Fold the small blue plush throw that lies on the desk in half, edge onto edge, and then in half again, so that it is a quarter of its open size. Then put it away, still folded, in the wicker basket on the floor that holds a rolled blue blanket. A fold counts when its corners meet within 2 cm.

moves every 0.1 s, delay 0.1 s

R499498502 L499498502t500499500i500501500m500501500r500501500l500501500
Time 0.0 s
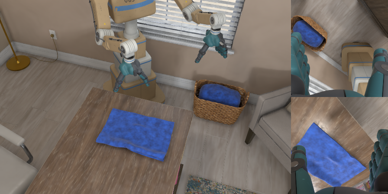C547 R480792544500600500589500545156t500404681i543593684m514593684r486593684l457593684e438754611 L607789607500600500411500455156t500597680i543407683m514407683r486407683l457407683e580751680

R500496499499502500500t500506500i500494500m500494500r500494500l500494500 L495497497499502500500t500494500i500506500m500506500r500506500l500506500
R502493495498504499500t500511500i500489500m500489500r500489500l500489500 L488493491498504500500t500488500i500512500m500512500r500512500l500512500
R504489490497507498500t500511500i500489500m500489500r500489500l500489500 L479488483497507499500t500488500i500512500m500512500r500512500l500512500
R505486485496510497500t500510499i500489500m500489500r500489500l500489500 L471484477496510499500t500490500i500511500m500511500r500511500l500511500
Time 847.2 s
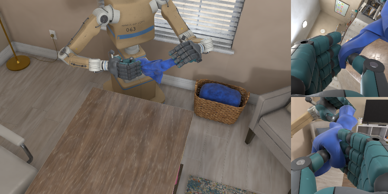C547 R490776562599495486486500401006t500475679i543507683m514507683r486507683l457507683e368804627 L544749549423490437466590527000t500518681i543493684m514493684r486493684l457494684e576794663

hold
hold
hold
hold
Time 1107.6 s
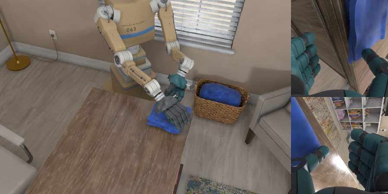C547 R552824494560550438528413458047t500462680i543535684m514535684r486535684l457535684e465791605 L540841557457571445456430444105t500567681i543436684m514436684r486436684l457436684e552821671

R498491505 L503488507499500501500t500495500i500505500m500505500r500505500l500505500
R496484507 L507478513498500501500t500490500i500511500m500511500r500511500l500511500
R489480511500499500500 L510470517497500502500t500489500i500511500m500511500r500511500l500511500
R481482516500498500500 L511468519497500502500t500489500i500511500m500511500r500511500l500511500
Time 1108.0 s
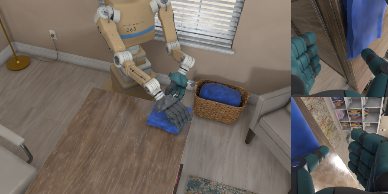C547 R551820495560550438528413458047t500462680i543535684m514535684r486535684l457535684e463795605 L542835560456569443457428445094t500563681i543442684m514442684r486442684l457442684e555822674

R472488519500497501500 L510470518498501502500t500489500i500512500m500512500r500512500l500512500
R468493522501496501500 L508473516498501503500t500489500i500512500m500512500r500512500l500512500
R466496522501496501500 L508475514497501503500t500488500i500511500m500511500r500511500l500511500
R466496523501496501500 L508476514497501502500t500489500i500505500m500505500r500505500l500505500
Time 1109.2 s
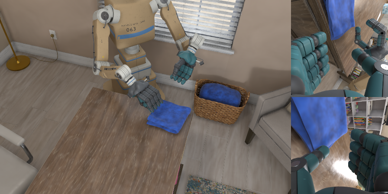C547 R510817524567554449539416461047t500462680i543535684m514535684r486535684l457535684e419821615 L552804576450560437463420453053t500541680i543462684m514462684r486462684l457462684e575817680

R479503516 L503484504
R483502513501498501500 L503488503
R486502511501498501500 L503489503499501501500
R488501510501498501500 L503490504
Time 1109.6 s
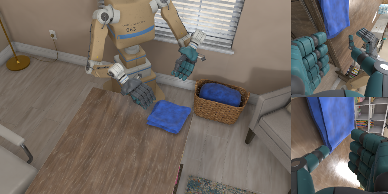C547 R501819530568556452541417461047t500462680i543535684m514535684r486535684l457535684e409822617 L553797577449558437463419455054t500542680i543461684m514461684r486461684l457461684e579814680

R493500507 L502493503
hold
hold
hold
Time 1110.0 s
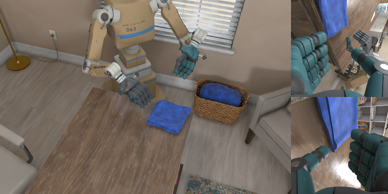C547 R499820532568557454542418461047t500462680i543535684m514535684r486535684l457535684e407822618 L554796577448558437463418455055t500542680i543461684m514461684r486461684l457461684e580813680

hold
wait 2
R500497500
hold
hold
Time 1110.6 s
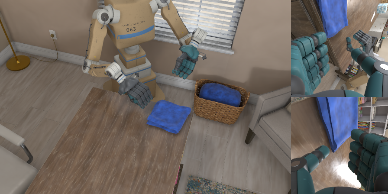C547 R499820532568557454542418461047t500462680i543535684m514535684r486535684l457535684e407821617 L554796577448558437463418455055t500542680i543461684m514461684r486461684l457461684e580813680

L500498502
hold
L501495496498498502500
L504488485494495504500
L507484478490494506500
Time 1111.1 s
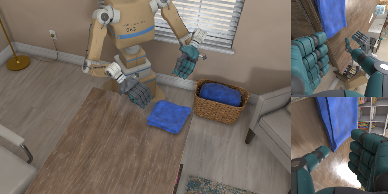C547 R499820532568557454542418461047t500462680i543535684m514535684r486535684l457535684e407822617 L555794574449554433467416457055t500542680i543461684m514461684r486461684l457461684e579813679

L508482478489493507500
L510481479490492507500
R501498502 L511480480489492506500
L512480481489492506500
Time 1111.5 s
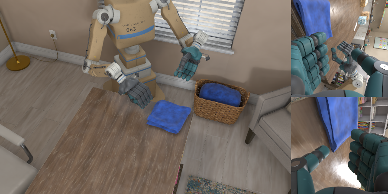C547 R499820532568557454542418461047t500462680i543535684m514535684r486535684l457535684e407822617 L559786563452538421480407468055t500542680i543461684m514461684r486461684l457461684e579813679

L514482482489492506500
L515481483489492506500
L516481484489492506500
L517480486489492506500
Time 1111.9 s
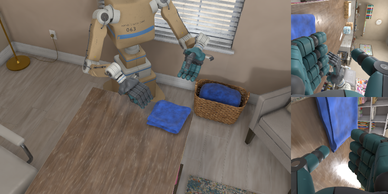C547 R499820532568557454542418461047t500462680i543535684m514535684r486535684l457535684e407822617 L565778555459521411492402481055t500542680i543461684m514461684r486461684l457461684e579813679

L518480487490491506500
L520481489490491506500
L520481490489491506500
L522482491489491505500
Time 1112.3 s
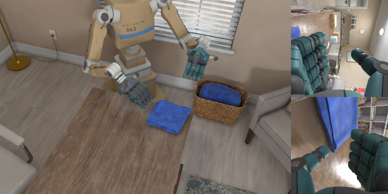C547 R499820532568557454542418461047t500462680i543535684m514535684r486535684l457535684e407822617 L573770549469504405502400495055t500542680i543461684m514461684r486461684l457461684e579813679

L522483493490491505500
L523483495490490505500
L524483496490490505500
L525483497490490505500
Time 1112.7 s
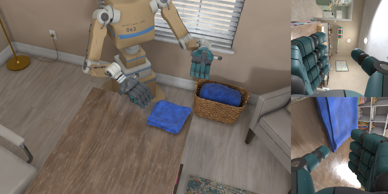C547 R499820532568557454542418461047t500462680i543535684m514535684r486535684l457535684e407822617 L584763545482488402509401510055t500542680i543461684m514461684r486461684l457461684e578813679

L525484499490490505500
L525485501490490505500
L526486502490490505500
L520489503492492503500
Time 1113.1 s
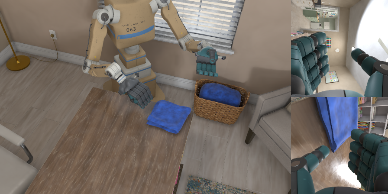C547 R499820532568557454542418461047t500462680i543535684m514535684r486535684l457535684e407822617 L595757544497473404514404526055t500542680i543461684m514461684r486461684l457461684e578814679

L509493503
L502497503
hold
hold
